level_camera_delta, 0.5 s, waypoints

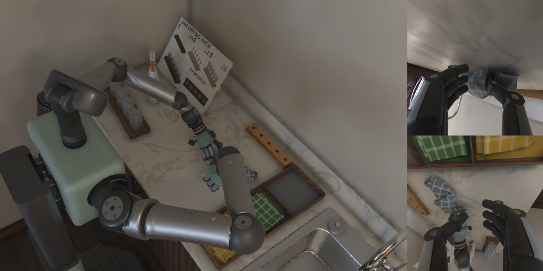R 151 1246 838, -3 93 37, -80 20 -57, 28, tips 0 -24 145, 23 22 147, 0 22 146, -23 22 147. L 174 1384 1040, 59 67 -45, 49 15 86, 24, tips 0 22 145, 23 -20 147, 0 -20 146, -23 -20 147. Base. Camera 2320, 6 76 64, 100 -8 0

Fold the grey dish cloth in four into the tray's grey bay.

R500500500500500500501t500499500i500500500m500500500r500500500 L501500502500500500490t500495500i500505500m500504500r500505500 B500500500
